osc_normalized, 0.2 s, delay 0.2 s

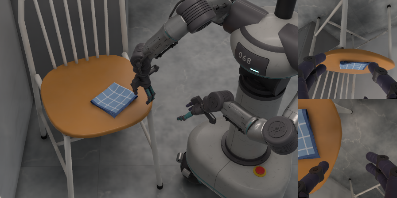R 310 -245 580, -1 0 -100, -7 100 0, 43, tips 0 -27 96, 8 27 97, -8 26 97. L 230 -130 529, 11 -66 -74, 99 14 1, 49, tips 0 30 96, 8 -30 97, -8 -30 97. Camera 1103 512 1730, -51 -46 -73, -69 72 2

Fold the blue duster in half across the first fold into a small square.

done
